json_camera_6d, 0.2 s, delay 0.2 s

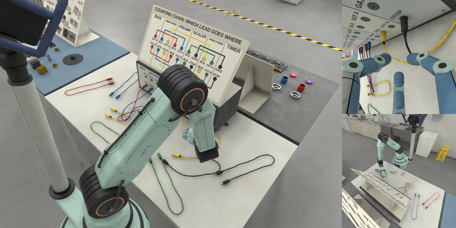R 102 69 1098, -11 -27 96, -9 96 26, 30, tips 0 -23 147, 19 12 147, -20 11 147. Base. Camera 925, 0 -69 -72
{"arm": {"position": [0.102, 0.069, 1.098], "rotation": [0.990, 0.055, 0.132, -0.089, 0.962, 0.259], "gripper": 0.030, "thumb": [0.000, -0.023, 0.147], "index": [0.019, 0.012, 0.147], "middle": [-0.020, 0.011, 0.147]}, "base": [0.000, 0.000, 0.000]}

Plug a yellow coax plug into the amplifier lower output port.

{"arm": {"position": [0.092, 0.099, 1.081], "rotation": [0.858, -0.341, 0.383, 0.231, 0.924, 0.304], "gripper": 0.030, "thumb": [0.000, -0.023, 0.147], "index": [0.020, 0.012, 0.147], "middle": [-0.020, 0.011, 0.147]}, "base": [0.000, 0.000, 0.000]}
